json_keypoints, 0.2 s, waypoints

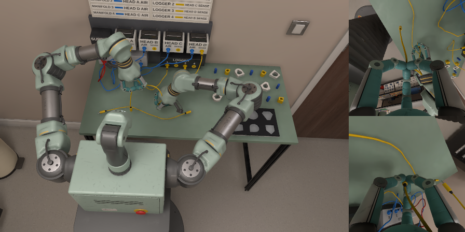R 464 -92 937, 6 43 -90, -18 89 42, 4, tips 0 -11 146, 4 2 145, -13 8 146. L 420 -2 1124, 0 -21 -98, 99 13 -3, 0, tips 0 8 134, 7 -5 134, -7 -5 134. Base. Camera -284 -134 2035, 53 -3 -85, 2 -100 5
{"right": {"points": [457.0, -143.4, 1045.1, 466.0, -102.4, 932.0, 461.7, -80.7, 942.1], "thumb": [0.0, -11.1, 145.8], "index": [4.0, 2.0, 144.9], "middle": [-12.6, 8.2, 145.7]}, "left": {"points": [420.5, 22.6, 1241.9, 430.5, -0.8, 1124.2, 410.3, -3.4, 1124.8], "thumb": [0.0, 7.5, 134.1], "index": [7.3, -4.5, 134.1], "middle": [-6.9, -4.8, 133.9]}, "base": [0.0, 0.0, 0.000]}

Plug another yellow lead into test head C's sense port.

{"right": {"points": [460.7, -140.8, 1075.7, 481.9, -110.6, 961.1, 475.8, -92.3, 966.5], "thumb": [0.0, -2.1, 141.8], "index": [-2.9, -1.7, 140.7], "middle": [-1.6, 0.3, 139.8]}, "left": {"points": [430.4, 59.0, 1233.7, 440.1, 20.6, 1120.0, 420.6, 16.5, 1121.4], "thumb": [0.0, 1.9, 130.2], "index": [0.7, -0.5, 129.3], "middle": [-0.8, -0.5, 129.4]}, "base": [0.1, 0.5, 0.000]}
